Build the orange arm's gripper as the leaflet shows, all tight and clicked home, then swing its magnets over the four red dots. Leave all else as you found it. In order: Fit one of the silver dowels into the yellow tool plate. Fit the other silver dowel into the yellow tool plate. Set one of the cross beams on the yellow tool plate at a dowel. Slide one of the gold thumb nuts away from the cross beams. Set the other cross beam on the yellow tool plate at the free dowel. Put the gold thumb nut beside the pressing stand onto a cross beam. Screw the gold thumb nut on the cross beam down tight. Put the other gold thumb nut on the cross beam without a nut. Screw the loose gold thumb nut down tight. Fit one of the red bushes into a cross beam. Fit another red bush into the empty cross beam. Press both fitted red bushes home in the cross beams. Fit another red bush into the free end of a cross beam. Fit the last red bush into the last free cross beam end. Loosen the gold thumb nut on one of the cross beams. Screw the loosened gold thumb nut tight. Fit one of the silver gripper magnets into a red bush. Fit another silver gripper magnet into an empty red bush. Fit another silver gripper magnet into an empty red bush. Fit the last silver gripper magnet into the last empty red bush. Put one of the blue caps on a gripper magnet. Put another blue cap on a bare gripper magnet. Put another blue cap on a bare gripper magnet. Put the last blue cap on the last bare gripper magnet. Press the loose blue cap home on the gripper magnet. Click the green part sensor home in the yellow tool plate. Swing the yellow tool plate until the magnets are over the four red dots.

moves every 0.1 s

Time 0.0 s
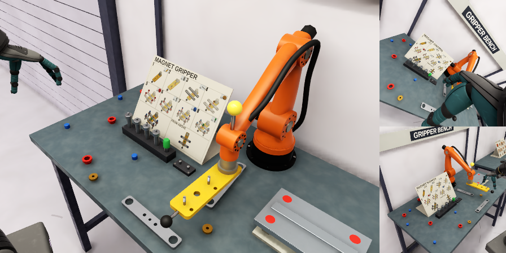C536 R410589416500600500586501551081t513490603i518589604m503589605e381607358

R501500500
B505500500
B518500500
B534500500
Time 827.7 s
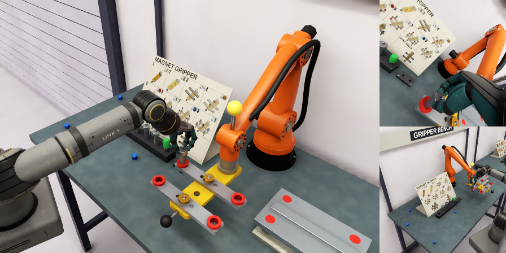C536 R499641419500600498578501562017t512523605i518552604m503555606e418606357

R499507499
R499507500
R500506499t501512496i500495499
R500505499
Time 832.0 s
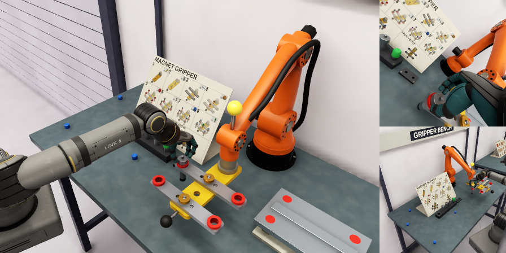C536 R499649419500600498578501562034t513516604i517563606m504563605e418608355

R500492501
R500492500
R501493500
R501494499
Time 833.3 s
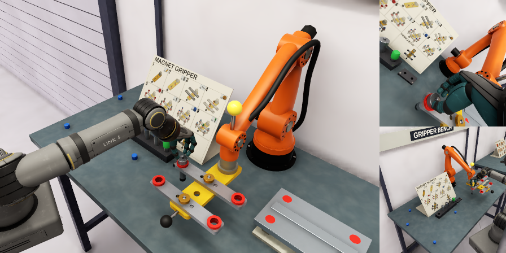C536 R499646419500600498578501562019t513523605i517555606m504555606e418608355

R499503498t500503500i500496500m500495500
R500503499m500496501
R500503499t499502500m500496500
Rt500508498i500494498m500497499
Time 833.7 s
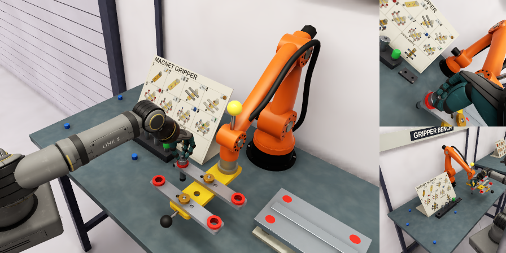C536 R499647418500600498578501562012t513526604i517550606m504552606e417608355

Rt502518493i500488495m500494497
Rt500502500i500498500m500499500
Rt500504499i500496499m500498499
Rt499497501i500502501
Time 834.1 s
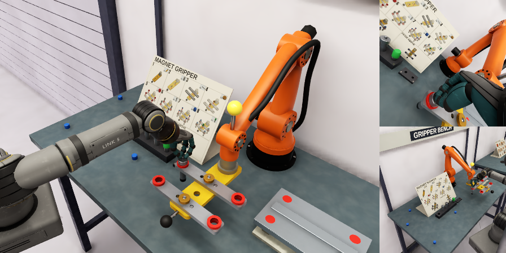C536 R499647418500600498578501562000t513534603i518544604m504549604e417608355

R501500501t499500500m500498499
Rt499498501i500502501m500499500
hold
R500500500t500498501
R500501500
R500503500
R500504500t500497501i500504501m500502501
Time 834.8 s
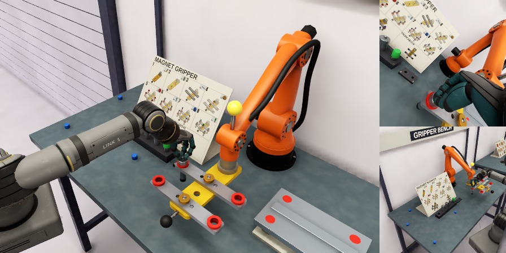C536 R499647418500600498578501562004t513531604i518546605m504549605e417608355

R500506500
R500508500i500505501
R500509500i500506501
R500510501t500498500
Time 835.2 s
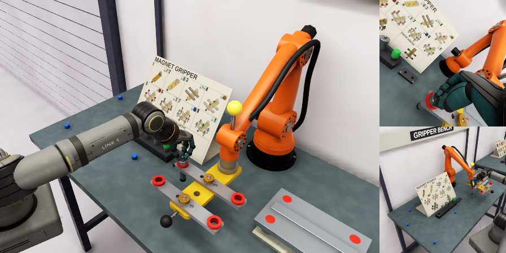C536 R499648418501600499578500562007t513529605i517547604m504549605e417608355

R500511501i500507501m500502501
R501511500i500507502
Ri500508502
Ri501509503
Rm500503502
Ri501510503
Rm500503503
Rt500499501i501511504
Ri501512504
hold
Ri501513503
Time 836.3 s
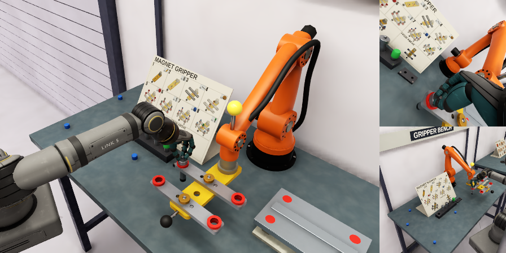C536 R499648418501600499578500562007t513528605i518547604m504549605e417608354

Ri501514503m499504502
Rm499504503
R501510501i501515504
R501509501
R501507501i501515503
R502506501t500501499i501516502m500504502
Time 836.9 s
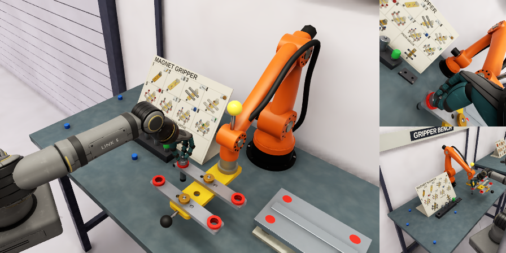C536 R499647418501600499578500562009t513528605i518550606m503550606e417608355

R502504501
R501502500
R500499500i500499500m500502501
R500498500i499490498
